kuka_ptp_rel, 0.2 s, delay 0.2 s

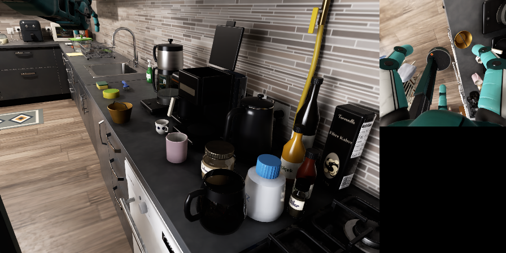R joints -62 70 68 43 -114 136, 277 532 1325, -1 3 -100, 68 -73 -3, 131, tips 0 -74 153, 64 37 153, -64 37 153. Torso joints 832. Camera 127 -669 1407, 46 78 -42, 87 -49 3

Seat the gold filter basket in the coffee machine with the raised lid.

PTP_REL {A1 3.72, A2 -9.93, A3 9.09, A4 0.72, A5 6.87, A6 0.15}
GRIP(106.2)
SET_thumb({thumb_x 0.0, thumb_y 3.2, thumb_z 0.1})
SET_index({index_x -4.5, index_y -2.6, index_z 0.0})
SET_middle({middle_x 4.5, middle_y -2.6, middle_z 0.0})
